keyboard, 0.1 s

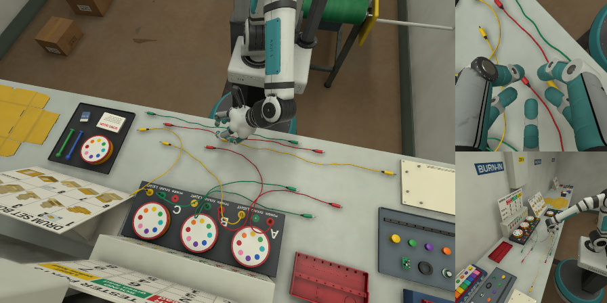R -54 718 392, -62 75 20, 68 65 -33, 36, tips 0 -26 146, 24 -8 146, 15 21 147, -15 21 147, -25 -8 147. Base. Camera 819, -5 92 39, 100 6 0

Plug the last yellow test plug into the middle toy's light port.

> d2 f13 w2 i2 q2
